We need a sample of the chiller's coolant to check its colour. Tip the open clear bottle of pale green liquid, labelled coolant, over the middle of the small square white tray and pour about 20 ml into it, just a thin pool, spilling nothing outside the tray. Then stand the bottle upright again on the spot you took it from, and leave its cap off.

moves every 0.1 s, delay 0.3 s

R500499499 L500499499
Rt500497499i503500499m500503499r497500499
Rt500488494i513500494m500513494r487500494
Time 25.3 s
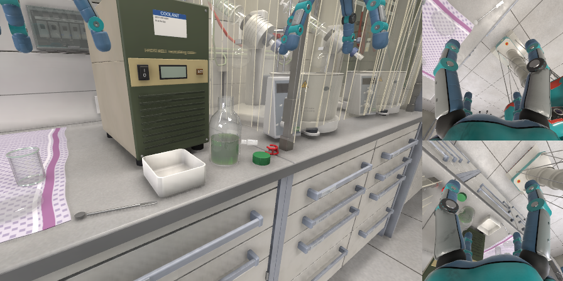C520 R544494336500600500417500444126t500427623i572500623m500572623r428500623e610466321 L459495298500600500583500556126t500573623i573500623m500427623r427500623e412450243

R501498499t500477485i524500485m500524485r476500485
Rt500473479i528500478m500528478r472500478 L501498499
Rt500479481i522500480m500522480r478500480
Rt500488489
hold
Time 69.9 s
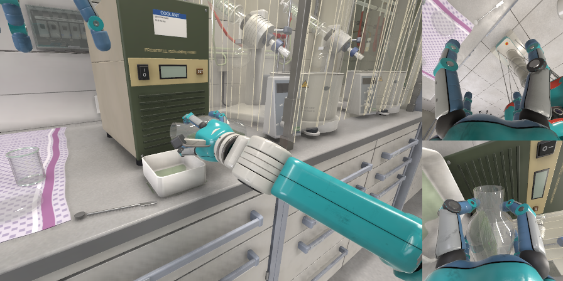C520 R494536365446500584572448546082t500463622i525500623m500559623r433500620e583552282 L460495299500600500584500554126t500573623i573500623m500427623r427500623e413450245

hold
R501497499
R501497499500500500500e503498502
R501496499e502499502
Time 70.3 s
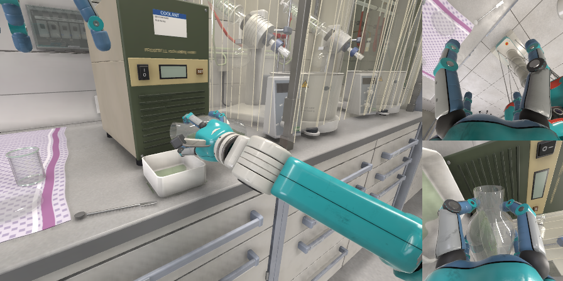C520 R494536365446500584572448546082t500463622i525500623m500559623r433500620e583552282 L460495299500600500584500554126t500573623i573500623m500427623r427500623e413450245

R501495499500500501500e501500501
R500495499499500502500e501500501
R500494499499500502500e500499501
R500493499499500502500e500499501
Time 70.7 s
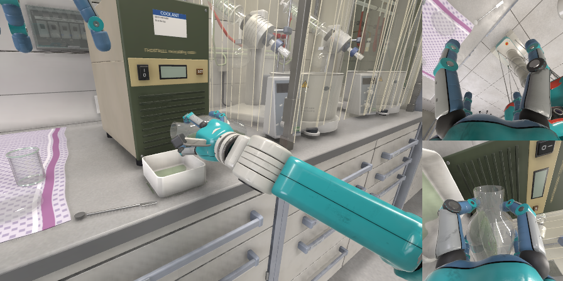C520 R495535365446500584573450547082t500463622i525500623m500559623r433500620e583552283 L460495299500600500584500554126t500573623i573500623m500427623r427500623e413450245

R501493500498500503500e500500501
R501494501498500504500e500500501
R501493501497500504500
R502491501497500505500
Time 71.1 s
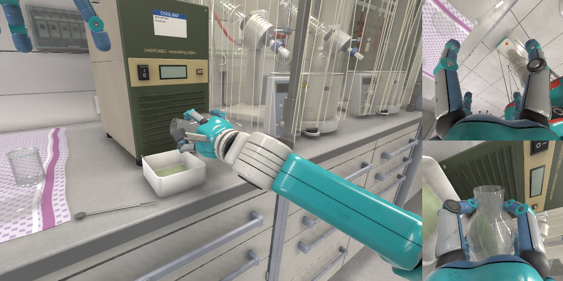C520 R495534365446500584575455548082t500463622i525500623m500559623r433500620e583552283 L460495299500600500584500554126t500573623i573500623m500427623r427500623e413450245

R503490501497500506500
R504491502496499506500
R505491503496499506500
R506490503496500507500
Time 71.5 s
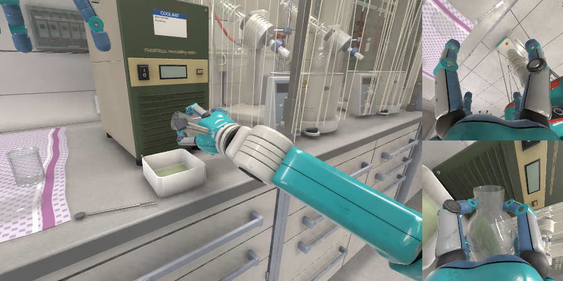C520 R495531366446500584579466551082t500463622i525500623m500559623r433500620e582552283 L460495299500600500584500554126t500573623i573500623m500427623r427500623e413450245

R506490503496501508500
R506491503495500508500
R507491504495500508500
R508491505495500508500
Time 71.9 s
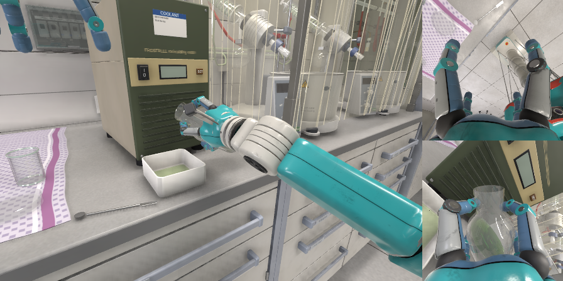C520 R497529368446500584582479553082t500463622i525500623m500559623r433500620e582552283 L460495299500600500584500554126t500573623i573500623m500427623r427500623e413450245

R508492505495500508500e504498503
R508492505496500508500e504498503
R509492506496500508500e503499502
R509494506495500507500e503499502
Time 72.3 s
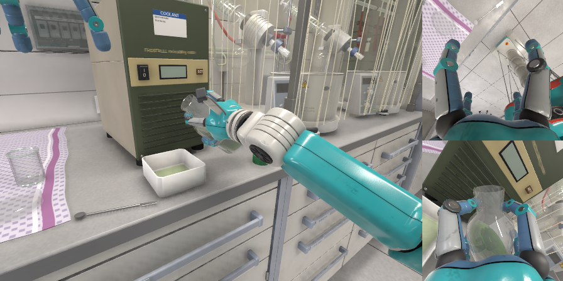C520 R501526370445500584584496554082t500463622i525500623m500559623r433500620e583551284 L460495299500600500584500554126t500573623i573500623m500427623r427500623e413450245

R508494506495500507500e503499502
R508495506495500508500e502499501
R508496505495500508500e502499500
R508497505495500508500e502500500
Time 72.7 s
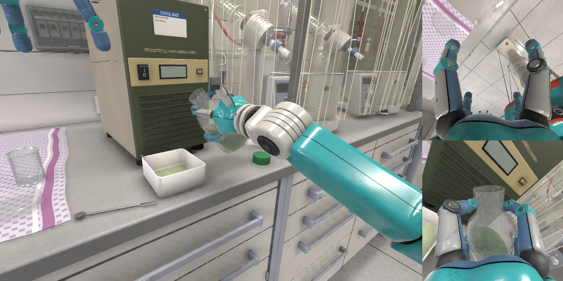C520 R504524374445500584583512554082t500463622i525500623m500559623r433500620e584551285 L460495299500600500584500554126t500573623i573500623m500427623r427500623e413450245

R508497506495500508500e502500500
R508497506495500508500e502500500
R508498505495500508500e502500499
R508499504495500508500e502500499
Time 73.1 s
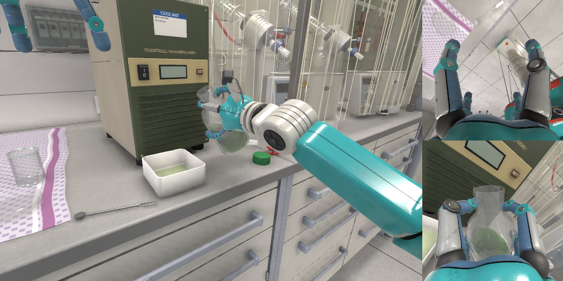C520 R507524377445500584580528553082t500463622i525500623m500559623r433500620e585551285 L460495299500600500584500554126t500573623i573500623m500427623r427500623e413450245

R507498504495500508500e502500499
R507498504495500508500e501500499
R506499504495500509500e500501499
R505500503495500508500e500501498
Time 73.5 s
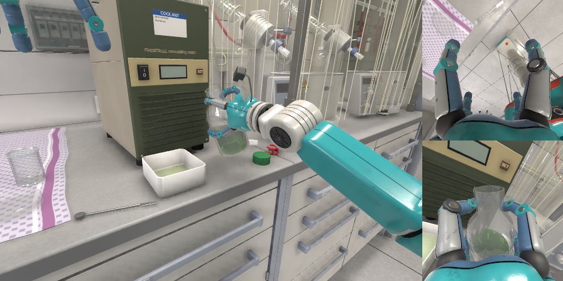C520 R511525379445499584576542550082t500463622i525500623m500559623r433500620e585551284 L460495299500600500584500554126t500573623i573500623m500427623r427500623e413450245

R505500503496500508500e499501498
R504500502496500507500e499501498
R503501501496500506500e498501498
R502500501496500506500
